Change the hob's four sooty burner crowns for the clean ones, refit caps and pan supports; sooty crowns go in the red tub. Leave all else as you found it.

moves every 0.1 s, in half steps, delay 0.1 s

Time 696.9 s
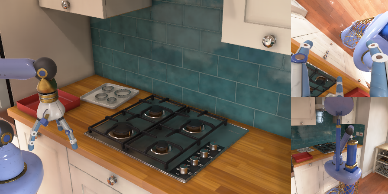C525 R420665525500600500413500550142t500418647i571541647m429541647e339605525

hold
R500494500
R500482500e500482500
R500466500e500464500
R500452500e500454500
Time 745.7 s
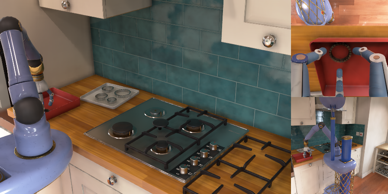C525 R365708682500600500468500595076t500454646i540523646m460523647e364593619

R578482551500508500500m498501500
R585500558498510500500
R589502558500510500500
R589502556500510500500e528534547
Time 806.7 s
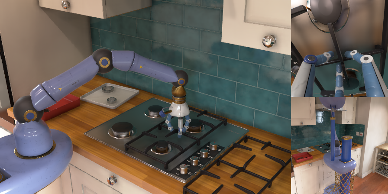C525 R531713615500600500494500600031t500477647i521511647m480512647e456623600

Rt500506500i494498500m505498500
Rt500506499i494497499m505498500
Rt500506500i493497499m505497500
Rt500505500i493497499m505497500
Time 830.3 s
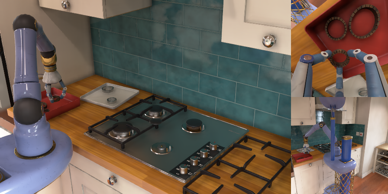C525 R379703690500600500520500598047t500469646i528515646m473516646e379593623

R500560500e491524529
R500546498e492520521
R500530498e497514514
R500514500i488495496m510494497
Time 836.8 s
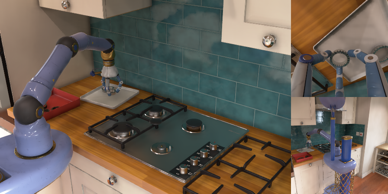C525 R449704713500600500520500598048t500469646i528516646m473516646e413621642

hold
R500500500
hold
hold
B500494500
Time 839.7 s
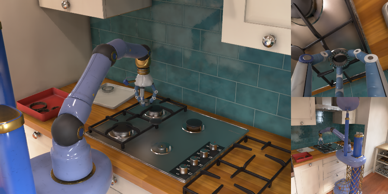C525 R494702670500600500520500598048t500469646i528516646m473516646e457619601

R522498396500504500500
R522502392500506500500i490494497m509493497
R522502394498506502500
R522500390498506502500
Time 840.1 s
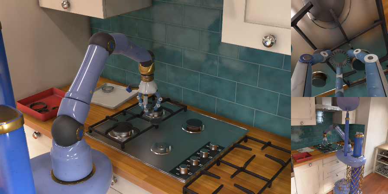C525 R499702648501600501524499597047t500469646i528516646m472515646e457604589

R522498392498504500500
R524498392498504500500
R526500392498506500500
R528500392498506502500
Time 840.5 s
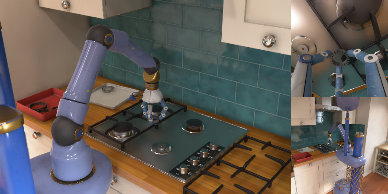C525 R504702625501600501527499596047t500469646i528515646m472515646e458594577

R528498392498504502500
R525498396498504500500
R523498404498506500500
R517500425
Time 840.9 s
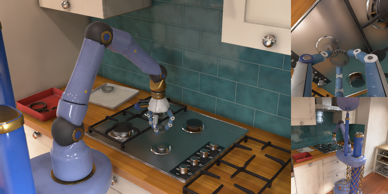C525 R510702602500600501531499595047t500469646i528515646m472515646e459588565

R510500451
R504500476
hold
hold
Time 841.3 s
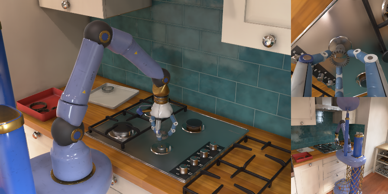C525 R512702593500600500532500595047t500469646i528515646m472515646e459586561

hold
hold
R498516502
R498534504
R497546506
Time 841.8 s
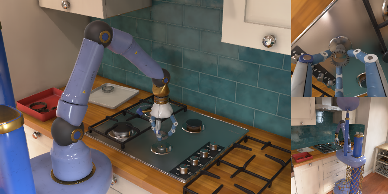C525 R512703593500600500532500595047t500469646i528515646m472515646e459587561

R500548504
R500540502
R498528502
R500516504
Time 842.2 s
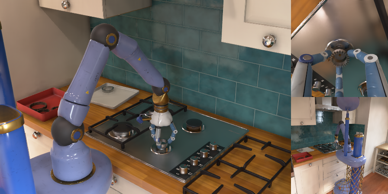C525 R511713594500600499532501595047t500469646i528515646m472515646e464591565

R501506506
R498502504
R492500499
R492500495
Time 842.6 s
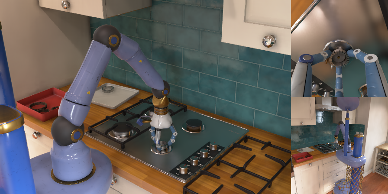C525 R511715595500600499532500595047t500468646i528515646m472515646e465592567

R497500494i492495497m511495496
R503500494
R506502497
R504502500
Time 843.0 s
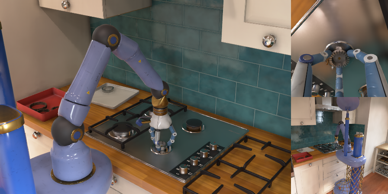C525 R511715594500600500532500595047t500469646i528515646m472516646e465591566

R498502504t500505499i493497498m507495498
Rt500502499i498499499m502498499
Rt500499500i500501500m499500500
Rt500499500i501501500m499501500
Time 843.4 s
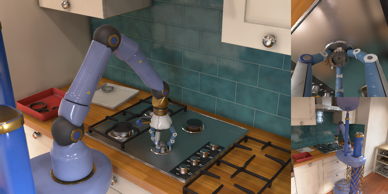C525 R511716595500600500532500595048t500468646i528515646m472516646e465592567

Rt500498500i502501500m499501500
Rt500498500i502501500m498501500
Rt500497500i503502500m497502500
Rt500497500i503502500
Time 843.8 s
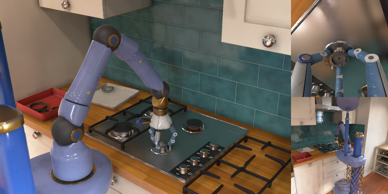C525 R511716595500600500532500595053t500466646i530516646m470517646e465592567

hold
Rt500498500i501502500
hold
Ri501501500
hold
Rm499501500
hold
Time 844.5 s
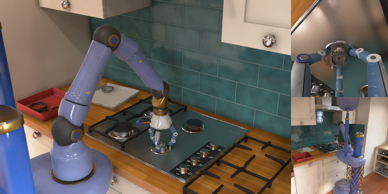C525 R511716595500600500532500595060t500462646i533519646m467519646e465592567

R500496500
R498476500
R498452502500502500500
R497434514500504500500
R497432530500508500500t500497500i503502500m497501500
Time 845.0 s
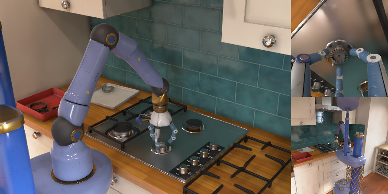C525 R511711595500600500532500595061t500462646i533519646m467519646e462589565

R496454546500518500500
R495480554500530500500
R496494566500534502500
R495500574500536502500e496522548
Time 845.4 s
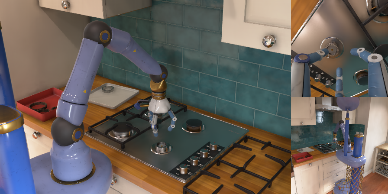C525 R510701603501600500545500590066t500459646i536521646m464520646e458588565

R493502576500536500500
R491502578500534498500
R493500576502534498500
R493498576502534500500
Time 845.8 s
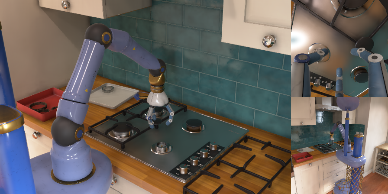C525 R508701619500600499566501575067t500459646i536521646m464520646e457593575

R494500572502532500500
R492502564502528500500
R494500548502522500500
R497498530502516500500
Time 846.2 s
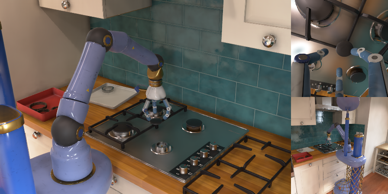C525 R507701634500600499582501557067t500459646i536521646m464520646e456599584

R499498514
hold
hold
hold
